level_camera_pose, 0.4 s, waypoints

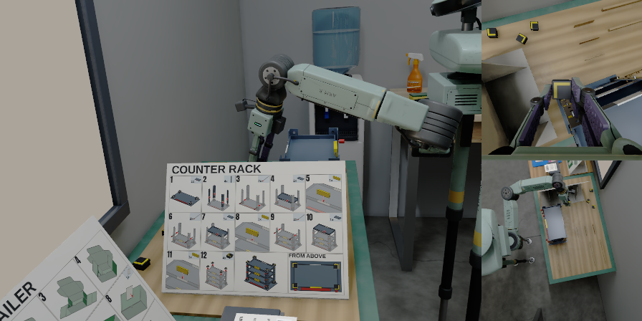R 13 384 1095, -24 93 26, 50 -11 86, 33. Base. Camera 627, -2 33 94, 100 7 0
R503596524476593526550489586033 B500500500

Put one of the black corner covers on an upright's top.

R520587520467590528524480595001
